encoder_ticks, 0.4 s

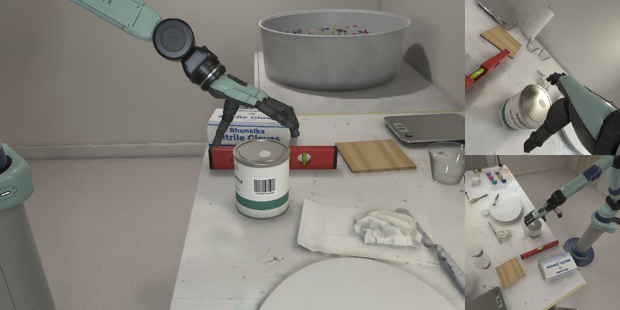R joints -26 35 12 87 -28 15 13, 576 390 905, 20 -2 -98, 73 67 13, 96, tips 16 -28 116, 21 124 113, 4 123 114, -12 126 109, -29 121 89. Camera 1124 -149 1260, -67 59 -45, 67 74 -4
1748,2444,2182,3040,1728,2214,2195,96,16,-28,116,21,124,113,4,123,114,-12,126,109,-29,121,89

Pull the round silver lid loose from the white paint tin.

1611,2429,1978,3144,1684,1936,2185,96,14,-36,106,21,130,107,4,130,108,-12,131,105,-30,125,83
